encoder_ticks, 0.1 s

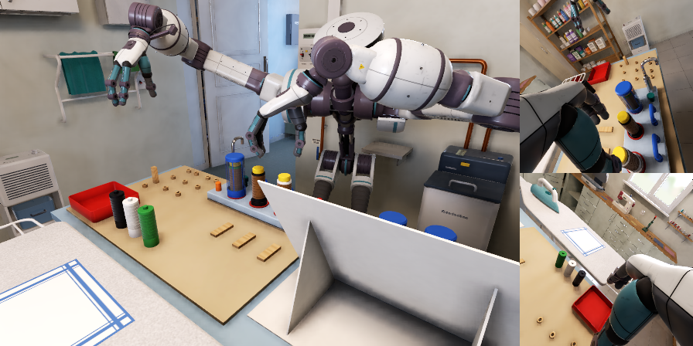R joints 35 110 21 100 103 -69 18, 664 -542 329, 0 0 -100, 100 0 0, 119, tips 21 -13 152, 30 130 154, 6 130 154. L joints 135 32 -79 99 106 -68 -9, 704 -67 220, 0 0 -100, -21 98 0, 72, tips 21 -12 153, 30 -104 155, 6 -105 154. Torso joints 281. Base. Camera 1444 192 479, -85 -36 -38, -38 92 -2
2450,3300,2285,3187,3221,1258,2249,119,21,-13,152,30,130,154,6,130,154,3589,2411,1153,3173,3257,1272,1945,72,21,-12,153,30,-104,155,6,-105,154,281,0,0,2048

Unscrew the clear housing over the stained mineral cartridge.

2451,3300,2285,3187,3221,1257,2249,119,21,-13,152,30,130,154,6,130,155,3577,2354,1170,3140,3291,1253,1869,72,21,-11,153,30,-104,155,6,-105,155,280,0,0,2048
